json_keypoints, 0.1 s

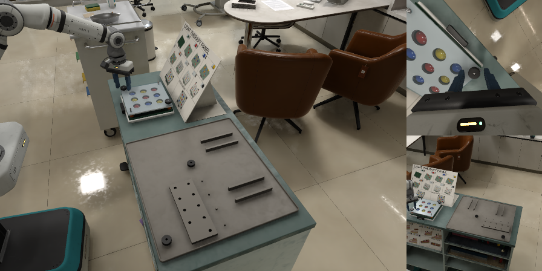R 602 259 71, -1 -1 -100, -86 52 0, 46. Base. Camera 691 -918 781, 18 73 -66, 97 -22 1
{"arm": {"points": [602.7, 259.4, 190.8, 630.1, 241.6, 70.8, 574.0, 275.5, 70.8]}, "base": [0.0, 0.0, 0.000]}

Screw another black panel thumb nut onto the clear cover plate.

{"arm": {"points": [604.2, 252.5, 213.2, 632.6, 236.3, 93.2, 575.2, 268.0, 93.2]}, "base": [-0.2, 0.0, 0.000]}
